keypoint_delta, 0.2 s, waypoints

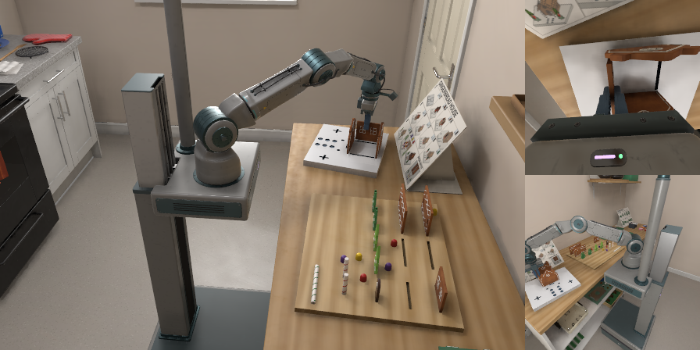R 405 883 1703, 0 100 0, -35 0 -94, 6. Base. Camera 984, -1 55 84, 100 1 0

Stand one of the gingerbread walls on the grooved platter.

R499502500499500495502500503 B500500500
